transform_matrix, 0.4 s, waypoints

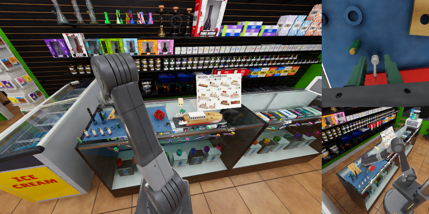R 463 320 38, 0 0 -100, 97 23 0, 30. Head 4 36. Camera -81 8 579, 81 6 -59, 7 -100 0
matrix: -0.225 0.974 -0.002 0.463 0.974 0.225 -0.003 0.320 -0.003 -0.003 -1.000 0.038; gripper: 0.030
head: 0.069 0.628

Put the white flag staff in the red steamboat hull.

matrix: -0.225 0.974 -0.001 0.464 0.974 0.225 -0.002 0.319 -0.002 -0.001 -1.000 0.034; gripper: 0.006
head: 0.071 0.628
